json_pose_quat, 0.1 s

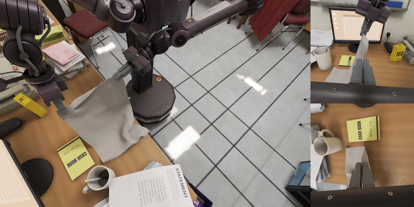R 234 -583 256, 28 -14 -95, -96 0 -28, 2. L 236 -368 276, 1 -97 -26, -100 0 -2, 2. Camera 577 -499 712, -33 34 -88, 64 77 6
{"right": {"position": [0.234, -0.583, 0.256], "rotation": [0.050, -0.691, 0.705, -0.151], "gripper": 0.002}, "left": {"position": [0.236, -0.368, 0.276], "rotation": [0.424, 0.557, -0.566, 0.436], "gripper": 0.002}}

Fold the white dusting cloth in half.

{"right": {"position": [0.213, -0.583, 0.232], "rotation": [0.033, -0.695, 0.707, -0.124], "gripper": 0.004}, "left": {"position": [0.214, -0.368, 0.251], "rotation": [0.420, 0.568, -0.569, 0.421], "gripper": 0.001}}
